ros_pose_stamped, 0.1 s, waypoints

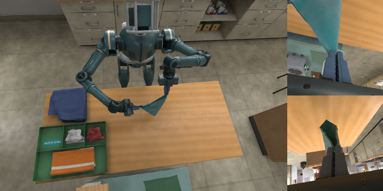R 506 -59 237, -13 73 -67, -98 -18 0, 4. L 489 116 441, 47 0 -88, 0 100 0, 2. Base. Camera 854 -139 1323, -37 12 -92, 11 99 8
right_pose: {position: {x: 0.5057, y: -0.0588, z: 0.2368}, orientation: {x: -0.702, y: 0.585, z: 0.312, w: 0.260}}
right_gripper: {position: 0.0042}
left_pose: {position: {x: 0.4889, y: 0.1161, z: 0.4411}, orientation: {x: -0.001, y: 0.971, z: 0.000, w: 0.240}}
left_gripper: {position: 0.0022}
base: {forward: 0.0000, left: 0.0000, turn_left: 0.000}

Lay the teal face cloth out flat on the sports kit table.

right_pose: {position: {x: 0.5074, y: -0.0610, z: 0.2348}, orientation: {x: -0.700, y: 0.585, z: 0.315, w: 0.262}}
right_gripper: {position: 0.0061}
left_pose: {position: {x: 0.4892, y: 0.1157, z: 0.4403}, orientation: {x: -0.002, y: 0.971, z: 0.000, w: 0.241}}
left_gripper: {position: 0.0000}
base: {forward: 0.0000, left: 0.0000, turn_left: 0.001}
